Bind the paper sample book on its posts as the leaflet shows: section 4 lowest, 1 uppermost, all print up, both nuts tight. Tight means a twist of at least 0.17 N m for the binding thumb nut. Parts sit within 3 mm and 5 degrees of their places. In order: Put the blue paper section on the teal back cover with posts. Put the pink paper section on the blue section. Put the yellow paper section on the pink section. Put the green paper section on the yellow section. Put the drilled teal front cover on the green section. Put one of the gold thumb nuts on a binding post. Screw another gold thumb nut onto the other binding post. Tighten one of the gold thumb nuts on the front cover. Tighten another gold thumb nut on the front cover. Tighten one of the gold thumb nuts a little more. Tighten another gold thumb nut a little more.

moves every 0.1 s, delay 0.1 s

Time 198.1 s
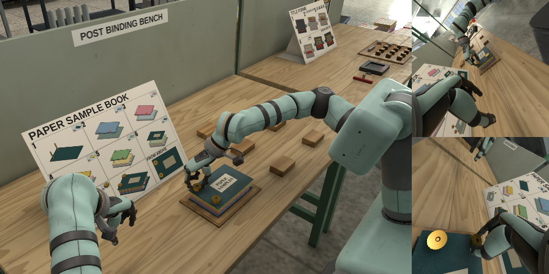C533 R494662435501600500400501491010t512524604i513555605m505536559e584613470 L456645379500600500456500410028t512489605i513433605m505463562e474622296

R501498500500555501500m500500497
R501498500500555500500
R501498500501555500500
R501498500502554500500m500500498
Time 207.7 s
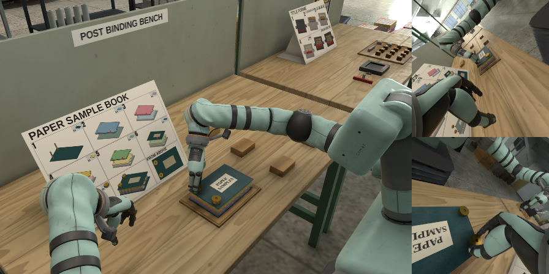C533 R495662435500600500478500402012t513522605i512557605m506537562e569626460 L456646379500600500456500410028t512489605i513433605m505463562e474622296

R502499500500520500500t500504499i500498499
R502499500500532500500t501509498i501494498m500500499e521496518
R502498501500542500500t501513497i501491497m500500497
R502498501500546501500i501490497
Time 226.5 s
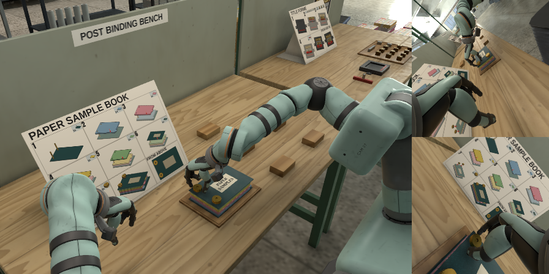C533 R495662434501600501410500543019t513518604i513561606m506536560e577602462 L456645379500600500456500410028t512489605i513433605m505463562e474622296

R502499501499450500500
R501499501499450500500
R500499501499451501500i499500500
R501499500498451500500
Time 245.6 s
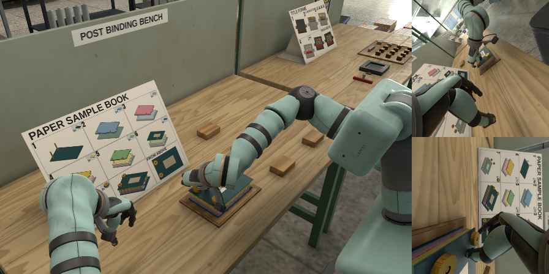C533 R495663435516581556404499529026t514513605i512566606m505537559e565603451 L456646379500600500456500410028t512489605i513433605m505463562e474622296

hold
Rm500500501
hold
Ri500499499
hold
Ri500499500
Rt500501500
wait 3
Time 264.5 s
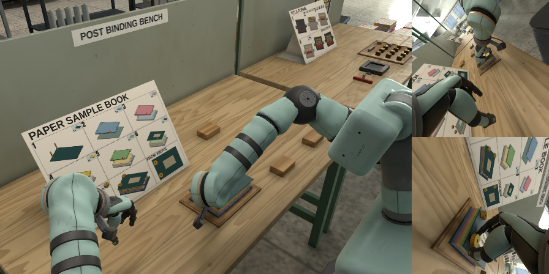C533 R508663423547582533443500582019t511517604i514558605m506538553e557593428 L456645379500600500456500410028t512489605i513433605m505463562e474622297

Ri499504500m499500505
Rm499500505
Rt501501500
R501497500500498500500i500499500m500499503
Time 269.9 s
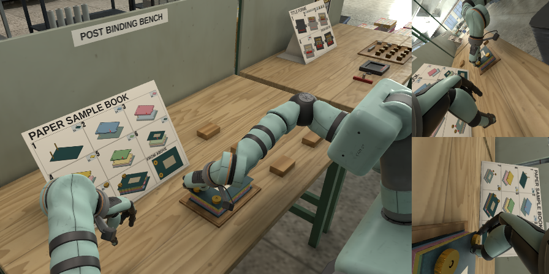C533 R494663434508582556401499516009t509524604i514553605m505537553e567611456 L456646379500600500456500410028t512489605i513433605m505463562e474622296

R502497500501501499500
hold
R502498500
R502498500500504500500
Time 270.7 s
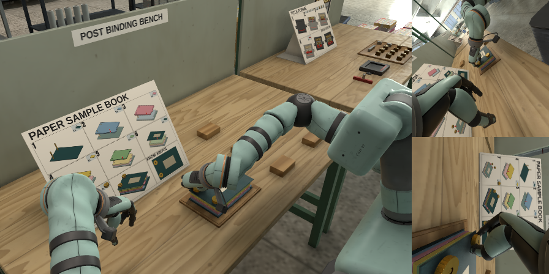C533 R494663434514582556403499525009t510524604i514553605m505537553e565610453 L456646379500600500456500410028t512489605i513433605m505463562e474622296

hold
R502498500
Rt504531484i505470484
R502499503500501500500
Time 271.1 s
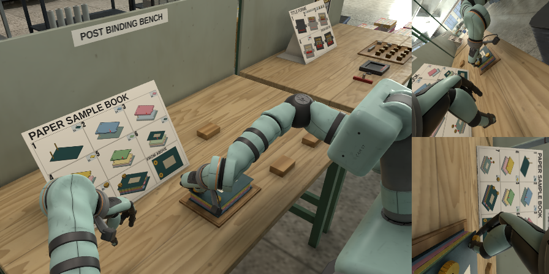C533 R494663433519582554406499534005t518528603i514553605m505537553e563609451 L456646379500600501456500410028t512489605i513433605m505463562e474622296

hold
hold
R503499503500506500500
R502499504500512500500t502529485i506469484
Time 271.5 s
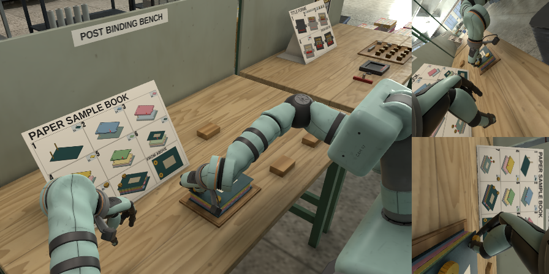C533 R494663433519582554406500534005t518527603i513553605m505537553e563609451 L456646379500600500456500410028t512489605i513433605m505463562e474622296

R502499504501512500500
R503499504501510501500
hold
Rt501529485
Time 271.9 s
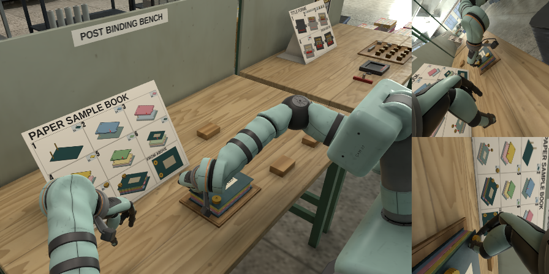C533 R494663433528582550413500548006t517527603i513553605m505537553e560608446 L456646379500600500456500410028t512489605i513433605m505463562e474622296

R504499504500501500500
hold
hold
R503499505500507500500
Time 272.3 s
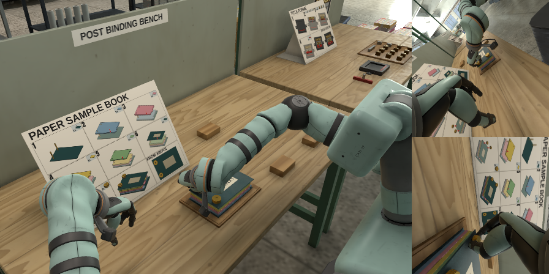C533 R494663433528582550413500549006t517527603i513553605m505537553e560607446 L456646379500600500456500410028t512489605i513433605m505463562e474622297

R503499505500512500500
R503500505501512500500t501530485i506469483
R504500505501510500500
R504499505500506501500
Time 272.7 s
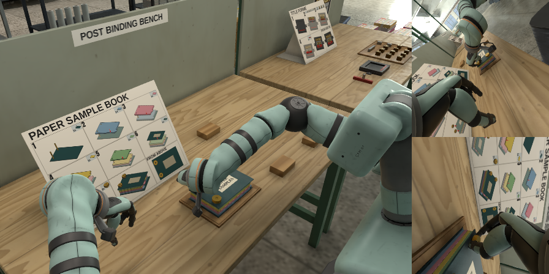C533 R494663434535582546420500560006t517527603i513553605m505537553e558607442 L456646379500600500456500410028t512489605i513433605m505463562e474622297

hold
hold
Rt500530485
hold
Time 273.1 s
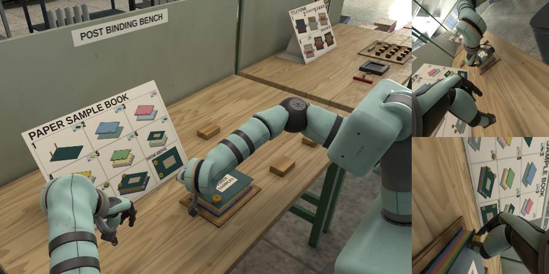C533 R494662434536582544423500564006t516527603i513553605m505537553e557606441 L456646379500600501456500410028t512489605i513433605m505463562e474622297

hold
hold
hold
hold
Rt499530485
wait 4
R502498501500500500500
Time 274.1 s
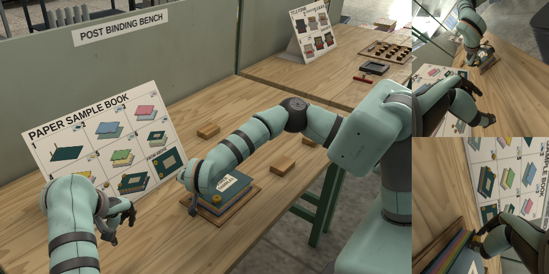C533 R494662434536582544423500564006t516527603i513553605m505537553e557606441 L456646379500600501456501410028t512489605i513433605m505463562e474622297

hold
R503499502t499529486i506469483
hold
R502498500
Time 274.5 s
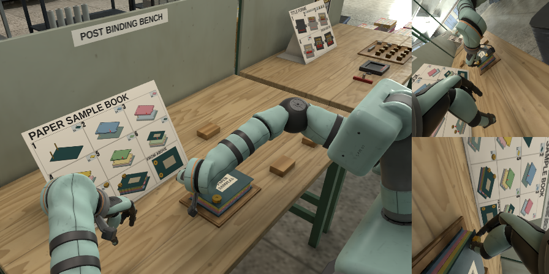C533 R494662433536582544423500564005t515527603i513553605m505537553e557606440 L456646379500600500456500410028t512489605i513433605m505463562e474622297

hold
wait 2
R502498500
hold
hold
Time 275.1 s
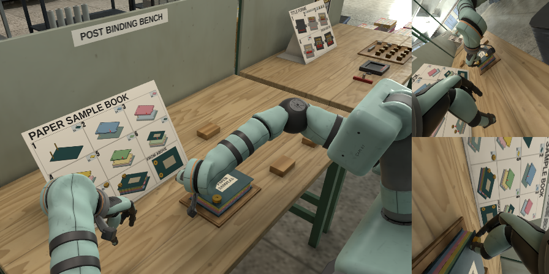C533 R493662433536582544423499564005t514527603i514552604m505537553e557606439 L456646379500600500456500410028t512489605i513433605m505463562e474622296

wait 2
Rt500517494i503482493
Rt500502500i500498500
Rt500499500i499501500
Rt500499500i499501500
Rt499499499i500501499
Rt499498499i500502499
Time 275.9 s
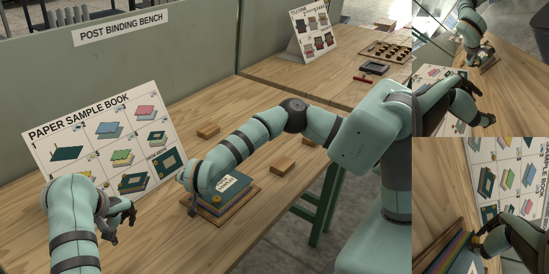C533 R493662433536582544423500564009t514524604i513554605m505537553e557606439 L456646379500600500456500410028t512489605i513433605m505463562e474622296

Rt499491500i500508500m500499503
Ri500510501m500499506
Rt499494501i499506501m500499506
Ri499501500m500500505
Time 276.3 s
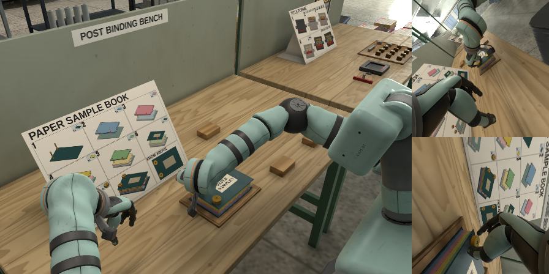C533 R494662433536582544423500564019t513518604i513562605m505536556e557606439 L456646379500600500456500410028t512489605i513433605m505463562e474622296

Rm500500504
Ri500499500
hold
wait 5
R504500501500485500500
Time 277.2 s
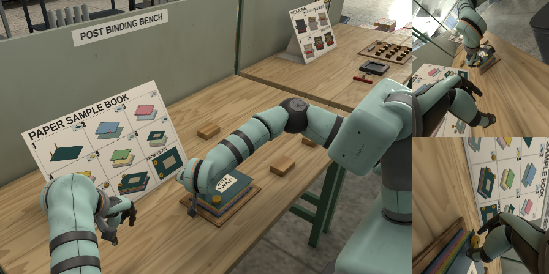C533 R493662433536582544423500564021t513515604i513563605m505536562e557606439 L456646379500600500456500410028t512489605i513433605m505463562e474622296

R506502501501469500500
R506500501500464500500
R505499501500464500500
R505499500500463500500
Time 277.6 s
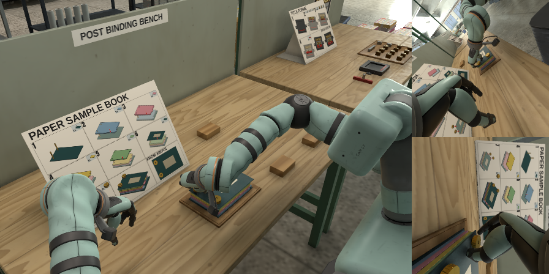C533 R494663434522582553408500538021t513515604i513563605m505536562e563609451 L456646379500600500456500410028t512489605i513433605m505463562e474622296

R505499500500463500500
R504498501500463500500
R504498502500467500500
R503499501500485501500
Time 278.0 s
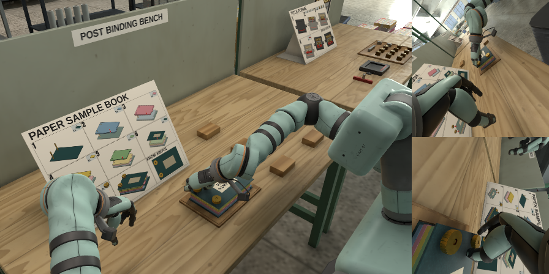C533 R495663434486582556403500476021t513515604i513563605m505536562e577616466 L456646379500600500456500410028t512489605i513433605m505463562e474622296

R501499500499502500500
R500498499499506500500
R500498500500503500500
hold
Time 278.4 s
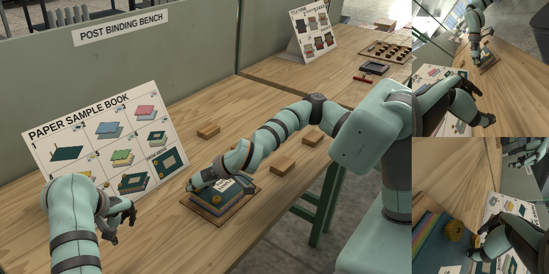C533 R495663434480582554406500466021t513515604i513563605m505536562e579617468 L456645379500600500456500410028t512489605i513433605m505463562e474622296

hold
hold
hold
Rt500503500i500497500
R503498500t500505500i500495500
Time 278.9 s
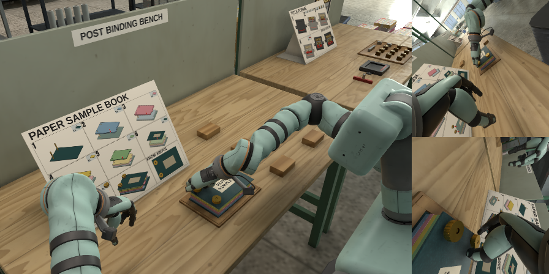C533 R495663434481582554405500467021t513516604i513563605m505536562e579617468 L456646379500600500456500410028t512489605i513433605m505463562e474622296

Rt500505500i500495500
Rt500505500i500495500
Rt500504500i500495500
R501499500500501500500t500504500i500495500
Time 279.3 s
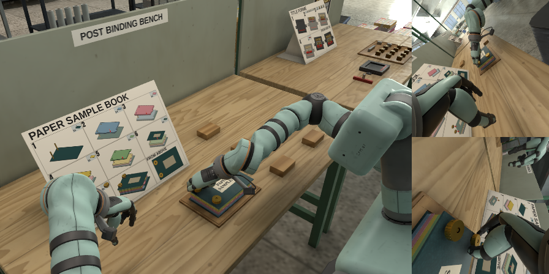C533 R495663434481582554405500467013t513521605i513557606m505536562e579617468 L456646379500600500456500410028t512489605i513433605m505463562e474622296

R501499500500505500500t500502500i500499500
R501498500500509500500t500503499i500495499
R500498500500510500500t501508498i501491497m500500498
R500498500500509501500t501510497i502488496m500500497
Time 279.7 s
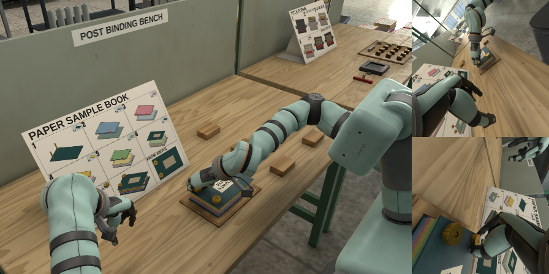C533 R495663434485582556403500474011t513522605i513556606m505536562e577616467 L456646379500600500456500410028t512489605i513433605m505463562e474622296

Rt502511497
R502498500i501490497m500500497
hold
R502498500500501500500m500500497
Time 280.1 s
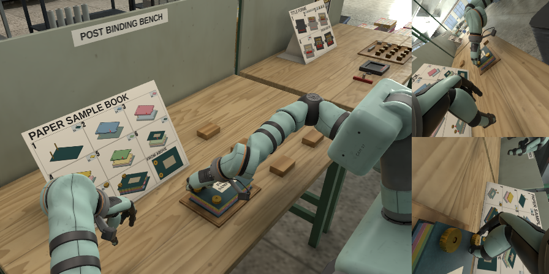C533 R495663434489582556402499482010t512522604i513554605m505536558e576616465 L456646379500600500456500410028t512489605i513433605m505463562e474622296

hold
hold
R501498501500506500500m500500497
R500498501500511500500e489494490
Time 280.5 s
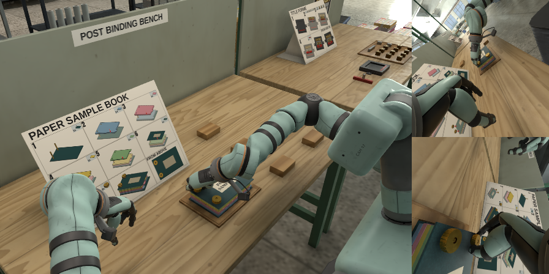C533 R495663434490582557402500483010t512522604i513555605m505536556e575616465 L456646379500600500456500410028t512489605i513433605m505463562e474622296

R501498500500512500500
R501498500500510500500t503509498i501492498m500501499
Rt503510498i501491498
Rt503507499i501494499
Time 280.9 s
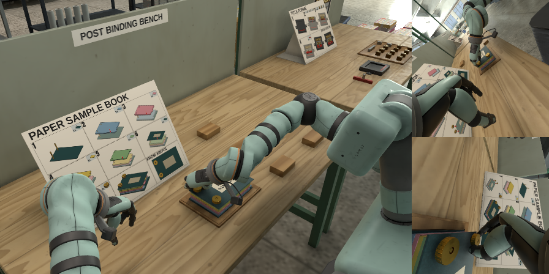C533 R495663434500582557400500499011t512522604i513555605m505537553e571613461 L456646379500600500456500410028t512489605i513433605m505463562e474622296

Rt503504499i501496499m500501501
Rm500500502
Rt502506499i501494499m500500502
R502498498500501500500t502511497i501490497
Rt502514496i501487496m500500499
R501498499500505500500t502515496i502486496
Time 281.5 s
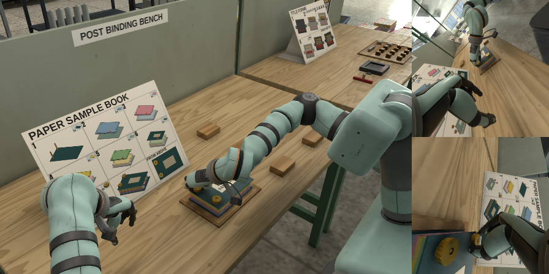C533 R495663434500582557400500500011t513523604i513555605m505537555e571613461 L456646379500600500456500410028t512489605i513433605m505463562e474622296

R500498499500509500500t503517495i503483495
R500498499500511500500t503519494i504480493
R501498499500511501500t504523491i504478491m500501499
R501498499500507501500t504525490i503476489
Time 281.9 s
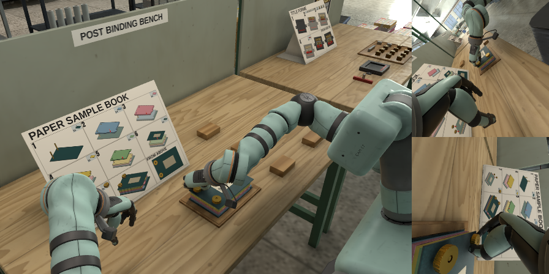C533 R495663434507582557401500511010t513523604i514554605m505537554e568612457 L456646379500600500456500410028t512489605i513433605m505463562e474622296

R502499498500502500500t504528488i501473487
hold
Rt505527488
R502498499i503474488
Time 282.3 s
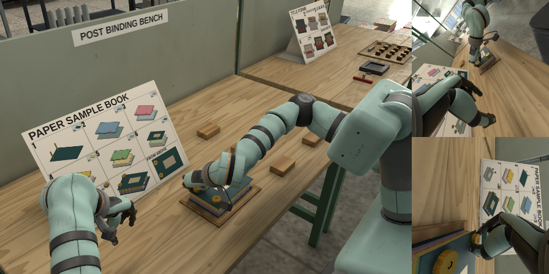C533 R494663434509582557402499517009t512524604i514554605m505538553e567611456 L456646379500600500456500410028t512489605i513433605m505463562e474622296

hold
hold
R501498499500506500500
R501498500500511500500
R501498500500512500500
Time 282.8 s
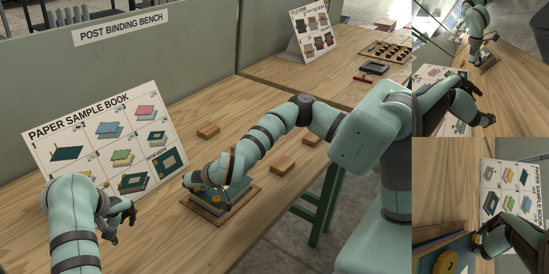C533 R494663434511582556402499521009t512524604i514554605m505538553e566611455 L456646379500600500456500410028t512489605i513433605m505463562e474622296

R501498500500510500500
Rt508527488i503474488
R502498500500502500500
hold
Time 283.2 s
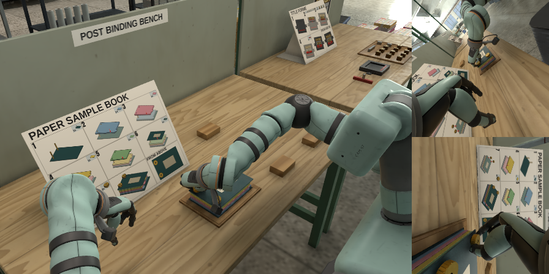C533 R494663434519582554406499533009t511524604i515553605m505538553e563610451 L456646379500600500456500410028t512489605i513433605m505463562e474622296

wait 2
Rt504515496i501487496
Rt499500500i500499500
Rt500499500i500501500
Rt501499500i501501500
Rt501499500i500502500
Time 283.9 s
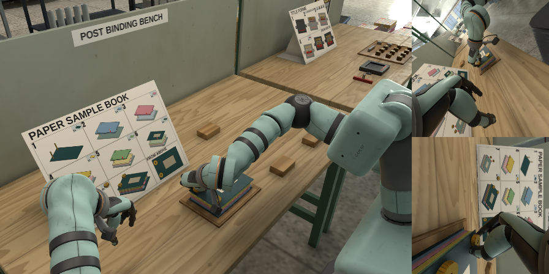C533 R494663434519582554406499534012t510522604i513555605m505538553e563610451 L456646379500600500456500410028t512489605i513433605m505463562e474622296

Rt501498500i500502500
Rt501492500i500509500m500499503
Rt501487500i500514500m500498506
Ri499512500m500498506
Rm500500505
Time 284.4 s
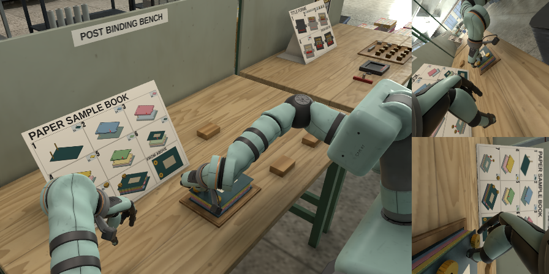C533 R494663434519582554406499534026t512513604i514567606m505536557e563610451 L456646379500600500456500410028t512489605i513433605m505463562e474622296

Rm500500504
hold
Rm500500502
hold
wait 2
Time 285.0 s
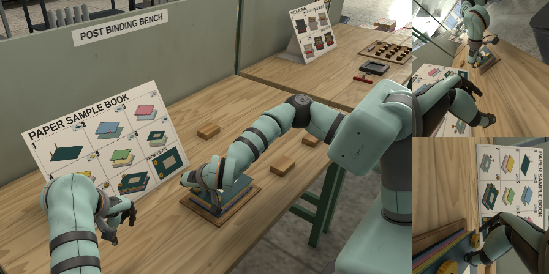C533 R494663434519582554406499534033t512508604i513571605m505536562e563610451 L456646379500600500456500410028t512489605i513433605m505463562e474622296

R502492500
R503482500
R510474505496499501500
R521471514490496502500
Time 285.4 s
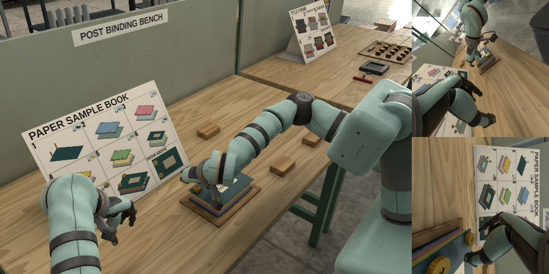C533 R495658434519582554406499534033t512508604i513571605m505536562e564607451 L456646379500600500456500410028t512489605i513433605m505463562e474622296

R533472522486494503500
R541475528482494503500
R544477531481493503500
R544478531480492504500
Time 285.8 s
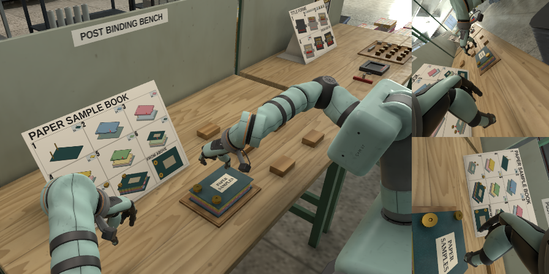C533 R509647444510593535403501525033t512508604i513571605m505536562e583604467 L456645379500600500456500410028t512489605i513433605m505463562e474622296

R542479529481493504500
R538481526483494503500
R532484522485495502500
R525487517488496502500
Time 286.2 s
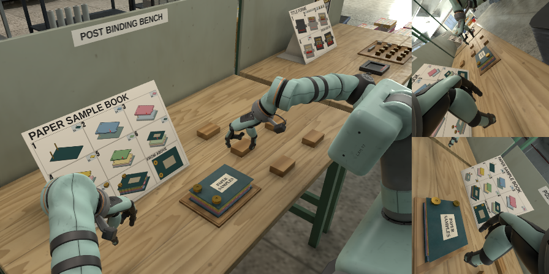C533 R526639455501600509401500514033t512508604i513571605m505536562e613607479 L456645379500600500456500410028t512489605i513433605m505463562e474622296

R516492511493497501500
R507496505497499500500
hold
hold
